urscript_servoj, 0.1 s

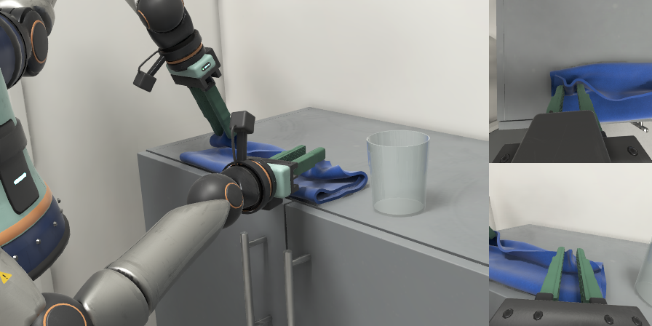R joints 42 5 -66 88 -162 13 23, 476 221 851, 45 89 -2, 89 -46 -1, 20. L joints -2 122 -3 142 80 -66 106, 332 377 853, 30 30 -90, 72 -69 1, 22. Torso joints 205. Camera 529 -833 1165, -13 95 -29, 99 12 -7
servoj([0.7360, 0.0852, -1.1606, 1.5371, -2.8301, 0.2233, 0.3967]) # right
rq_move(190) # right
servoj([-0.0305, 2.1282, -0.0539, 2.4753, 1.3881, -1.1531, 1.8446]) # left
rq_move(185) # left
set_torso([0.205])

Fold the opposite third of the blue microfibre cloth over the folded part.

servoj([0.7565, 0.1195, -1.1657, 1.5747, -2.7656, 0.2407, 0.3652]) # right
rq_move(128) # right
servoj([0.0408, 2.1203, -0.0885, 2.4524, 1.4946, -1.1600, 1.7508]) # left
rq_move(127) # left
